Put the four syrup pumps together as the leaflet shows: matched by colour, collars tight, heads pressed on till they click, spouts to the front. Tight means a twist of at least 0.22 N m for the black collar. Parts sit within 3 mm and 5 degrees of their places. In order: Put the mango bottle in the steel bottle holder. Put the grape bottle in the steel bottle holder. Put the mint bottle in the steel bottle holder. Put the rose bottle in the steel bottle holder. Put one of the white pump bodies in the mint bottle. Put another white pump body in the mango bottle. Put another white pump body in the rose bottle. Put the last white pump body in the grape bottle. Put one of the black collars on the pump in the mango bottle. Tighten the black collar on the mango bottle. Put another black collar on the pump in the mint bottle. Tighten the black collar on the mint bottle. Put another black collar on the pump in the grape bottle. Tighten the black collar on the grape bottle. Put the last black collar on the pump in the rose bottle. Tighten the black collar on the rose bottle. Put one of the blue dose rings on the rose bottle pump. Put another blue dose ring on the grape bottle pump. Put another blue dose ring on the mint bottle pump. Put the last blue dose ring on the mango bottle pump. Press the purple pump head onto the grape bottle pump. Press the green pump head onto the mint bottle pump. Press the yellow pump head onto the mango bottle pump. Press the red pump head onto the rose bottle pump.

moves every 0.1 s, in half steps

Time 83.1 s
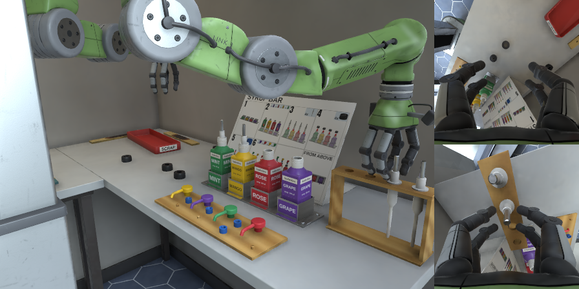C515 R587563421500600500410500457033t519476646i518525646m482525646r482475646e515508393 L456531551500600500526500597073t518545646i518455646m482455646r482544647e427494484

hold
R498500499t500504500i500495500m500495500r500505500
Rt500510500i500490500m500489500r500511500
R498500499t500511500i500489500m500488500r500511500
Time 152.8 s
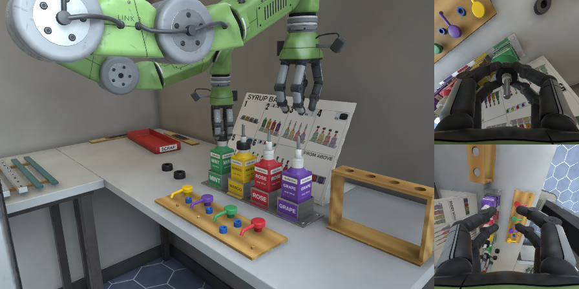C515 R542531432500600500434500425032t518476646i518524646m482524646r482476647e482493391 L503564510500600500499500600015t519516645i518484645m482485645r482516645e435514474

L496502499500614500500i503522490m503520491r503478490
L496502499500614500500i503523490m503521491r503477490
L496504499502614501500i503523489m503521490r503477489
L496502501502614501500i503523489m503521490r503477489
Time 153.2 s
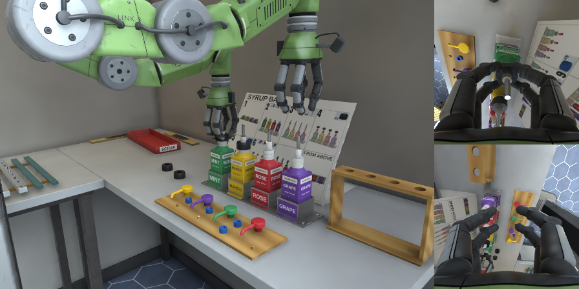C515 R542530433500600500434500425032t518476646i518524646m482524646r482476647e482493391 L503564510500600500574500567015t519516645i518484645m482485645r482516645e435511474

L498502501500614500500i503523489m503521490r503477489
L498502501500614500500i503523489m503521490r503477489
L496502499500614500500t498484493i503523489m503521490r503477489
L496502499500614500500i503523489m503521491r503476489
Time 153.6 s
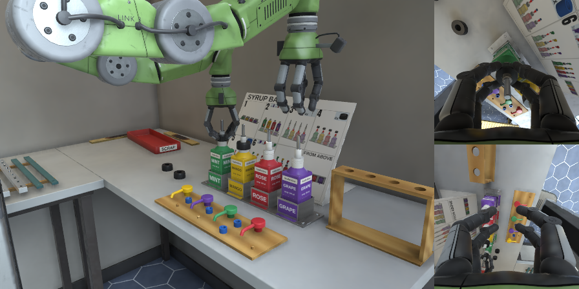C515 R542531433500600500434500425032t518476646i518524646m482524646r482476647e482493391 L503564510500600500599500488015t519516645i518484645m482485645r482516645e435508474

L498502499500614500500i503523489m503522491r503476489
L498502499500614500500i503523489m503521491r503477489
L498502499501616498500t498485493i503523489m503521490r503477489
L498502499501616498500i503523489m503521490r503477489
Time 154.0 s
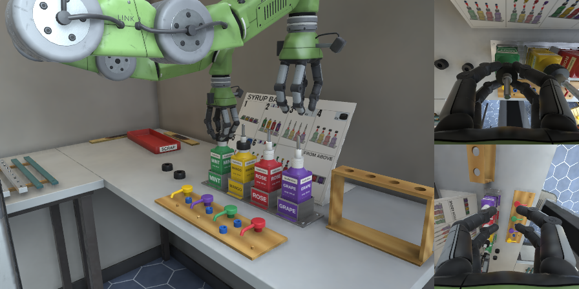C515 R542530433500600500434500425032t518476646i518524646m482524646r482476647e482493391 L503564510500600500556500417015t519516645i518484645m482485645r482516645e435505474

L496502499500614500500i503523489m503521491r503477489
L498502499500614500500i503523489m503521491r503477489
L498502499500588500500i503523489m503521491r503476489
L496502499500544500500t498484493i503523489m503521491r503476489
